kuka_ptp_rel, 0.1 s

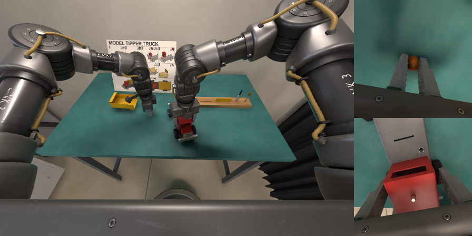R joints 111 3 -112 106 -65 15 -3, 455 -32 81, -1 -1 -100, 26 -97 0, 80. L joints 103 15 -121 87 -63 14 83, 568 153 16, 0 0 -100, 98 18 0, 17. Torso joints 703. Base. Head 0 52. Camera 125 0 532, 62 0 -79, 0 -100 0

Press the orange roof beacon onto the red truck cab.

R: PTP_REL {A1 0.43, A2 0.09, A3 0.28, A4 0.14, A5 -0.17, A6 0.42, A7 0.10}
L: PTP_REL {A1 0.01, A2 0.03, A3 0.02, A4 0.09, A5 0.00, A6 -0.05, A7 0.06}
L: GRIP(0.5)
